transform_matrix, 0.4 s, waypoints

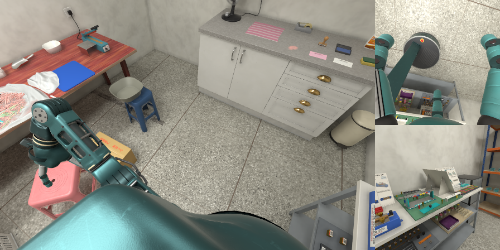R -31 500 324, 0 0 -100, 100 0 0, 148, tips 0 -84 153, 73 42 153, -73 42 153. Base. Head 45 53. Camera 82 54 884, 42 42 -80, 71 -70 0
matrix: 0.001 1.000 0.000 -0.031 1.000 -0.001 -0.002 0.500 -0.002 0.000 -1.000 0.324; gripper: 0.148; thumb: 0.000 -0.084 0.153; index: 0.073 0.042 0.153; middle: -0.073 0.042 0.153
base: 0.000 0.000 0.000
head: 0.789 0.931

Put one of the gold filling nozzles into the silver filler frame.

matrix: 0.001 1.000 0.000 -0.030 1.000 -0.001 0.000 0.499 0.000 0.000 -1.000 0.324
base: 0.064 -0.008 -0.263
